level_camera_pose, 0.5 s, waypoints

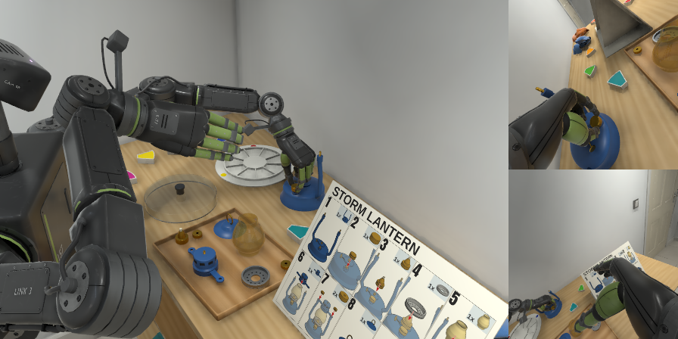R -90 418 807, 29 60 75, 94 -2 -35, 96, tips 15 -12 123, 21 106 124, 4 106 125, -13 107 122, -28 104 102. L 92 801 1210, 0 100 0, -71 0 71, 7, tips 9 -31 124, 23 -63 126, 7 -44 73, -9 -40 65, -21 -40 59. Base. Camera 870, -1 53 85, 100 2 0
R477605452529560575594498465096t500500500i500500500m500500500r500500500l500500500 L523700552500600500429500571007t500500500i500500500m500500500r500500500l500500500 B500500500

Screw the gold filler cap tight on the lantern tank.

L523700552500600500429500571003t489498500i509502499l501500499
